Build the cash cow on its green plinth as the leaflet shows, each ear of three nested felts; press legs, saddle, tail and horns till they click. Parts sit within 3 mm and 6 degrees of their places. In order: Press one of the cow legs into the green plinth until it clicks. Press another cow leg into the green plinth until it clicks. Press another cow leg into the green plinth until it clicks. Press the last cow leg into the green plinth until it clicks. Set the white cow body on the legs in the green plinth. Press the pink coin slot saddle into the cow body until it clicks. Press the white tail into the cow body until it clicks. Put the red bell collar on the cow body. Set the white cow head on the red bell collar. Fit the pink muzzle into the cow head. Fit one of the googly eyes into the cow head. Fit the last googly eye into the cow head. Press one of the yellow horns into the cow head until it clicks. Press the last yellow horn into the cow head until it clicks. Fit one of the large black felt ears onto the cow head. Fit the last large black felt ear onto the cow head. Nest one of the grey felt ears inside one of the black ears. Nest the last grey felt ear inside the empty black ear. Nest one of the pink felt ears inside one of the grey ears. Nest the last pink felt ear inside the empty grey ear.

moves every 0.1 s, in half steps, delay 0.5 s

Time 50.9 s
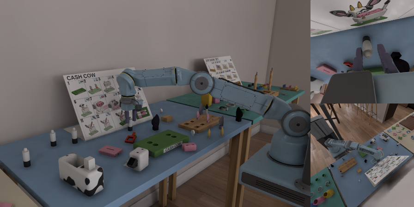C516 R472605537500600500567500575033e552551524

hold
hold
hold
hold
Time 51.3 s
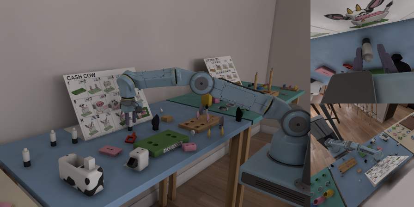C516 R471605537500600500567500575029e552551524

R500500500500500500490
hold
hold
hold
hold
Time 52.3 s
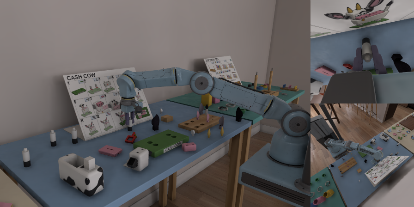C516 R471605537500600500567500575020e552551524

R570480457501502498500
R580488450
R587494443
R595502440
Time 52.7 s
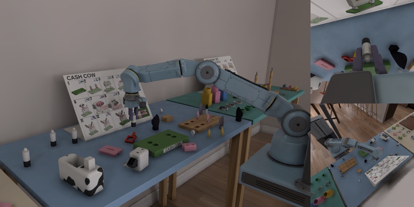C516 R479597532500600500567500575020e561531523

R593512439e560442483
R578514450e548458487
R554512467
R527508484
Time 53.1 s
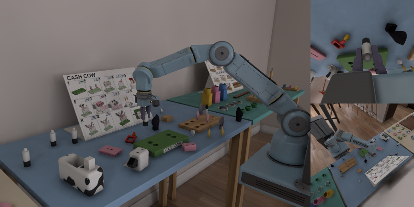C516 R495594522500600501567500574020e574513518

R507502494
hold
hold
hold
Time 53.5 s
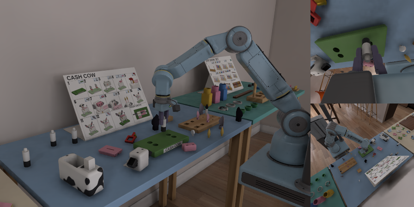C516 R515596510500600501567499574020e585503515

hold
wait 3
R501506503497502501500
R502512505
R503514503
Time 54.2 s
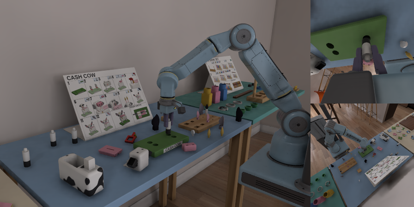C516 R516596509501600500567499574020e585503514

R502510501500498500500
hold
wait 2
R500508500
R500516500
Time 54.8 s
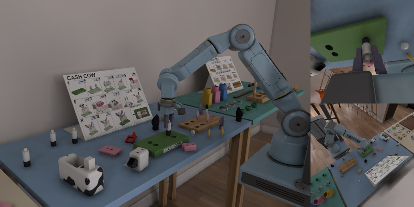C516 R516599510500600499568500574020e585504515

R500518500
R500512500
R500508500
hold
hold
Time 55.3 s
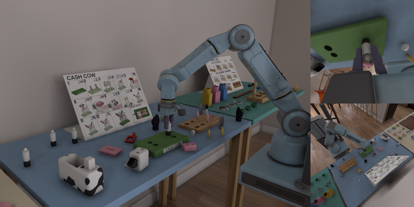C516 R516600510500600499567500574020e584504515

R500502500
R500500500
R500498500
hold
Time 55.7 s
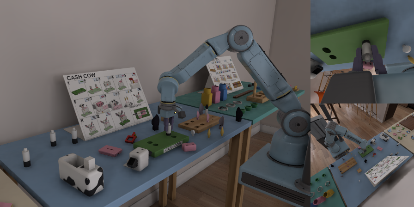C516 R516601510500600500567500574020e583504515

hold
R500498500500500500514
R500498500500500500506
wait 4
R500482500
R498462499
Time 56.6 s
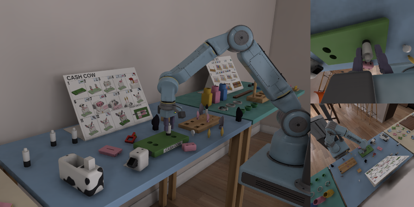C516 R516601510500600500567500574026e583504515

R500440500
R500430500
R500434500
R500452500
R500474500
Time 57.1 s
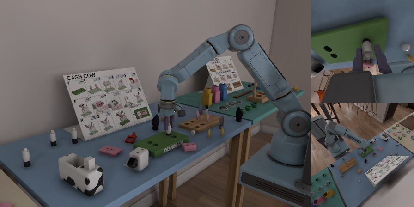C516 R516597510500600500568500574026e585503515

hold
hold
hold
hold
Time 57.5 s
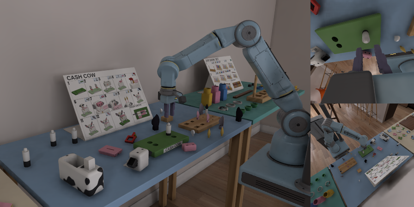C516 R516584510500600500567500574026e590499514

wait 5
B500506506
B500517516
B501530528
B502541539
B502550547
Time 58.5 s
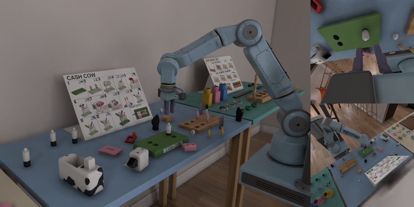C516 R516583510500600500567500574026e591499514

B505557553
B508560557
B510561559
B513558557
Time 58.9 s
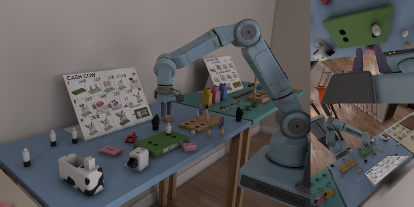C516 R507583490500600500561500579026e581499500

B515553552
B515546546
B513537537
B509525526
